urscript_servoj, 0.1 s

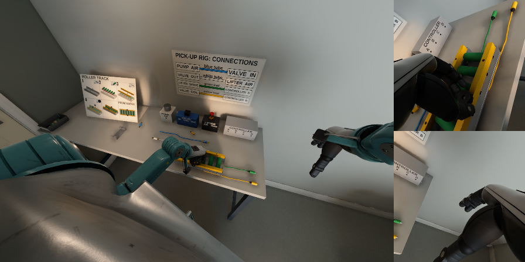R joints 70 31 -57 122 44 -108 68, 459 -114 347, 0 0 -100, 100 0 0, 96, tips 15 -12 123, 21 106 124, 4 106 125. L joints -7 15 -2 118 -160 69 172, 383 237 72, 0 0 -100, -95 30 0, 32, tips 15 -23 125, 24 -70 125, 7 -70 125. Torso joints 411. Base. Head 35 47. Camera 102 46 667, 56 39 -73, 57 -82 0
servoj([1.2224, 0.5352, -0.9971, 2.1223, 0.7603, -1.8795, 1.1839]) # right
rq_move(0) # right
set_thumb([0.015, -0.012, 0.123]) # right
set_index([0.021, 0.106, 0.124]) # right
set_middle([0.004, 0.106, 0.125]) # right
servoj([-0.1303, 0.2691, -0.0397, 2.0565, -2.7887, 1.1995, 2.9998]) # left
rq_move(171) # left
set_thumb([0.015, -0.023, 0.125]) # left
set_index([0.024, -0.070, 0.125]) # left
set_middle([0.007, -0.070, 0.125]) # left
set_torso([0.411])
set_base([0.000, 0.000, 0.0000])
set_head([0.6126, 0.8212])

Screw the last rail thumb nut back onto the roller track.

servoj([-0.1322, 0.2424, -0.0132, 2.0483, -2.7749, 1.2050, 2.9429]) # left
rq_move(197) # left
set_thumb([0.015, -0.029, 0.125]) # left
set_index([0.024, -0.066, 0.125]) # left
set_middle([0.007, -0.065, 0.125]) # left
